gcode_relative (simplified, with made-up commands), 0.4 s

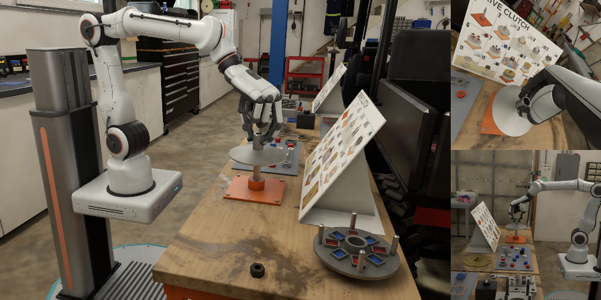R 523 -96 158, 1 0 -100, 96 -27 1, 19, tips 21 44 176, 34 83 178, 9 85 178, -14 61 80, -31 59 72. Base. Camera 647 -954 419, -23 91 -33, 97 25 1

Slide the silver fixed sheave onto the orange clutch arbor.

G91 G1 X-0.3 Y0.0 Z-9.7 A0.0 B0.0 C0.0 S4.8
M100 (thumb) 1.3 0.2 0.1
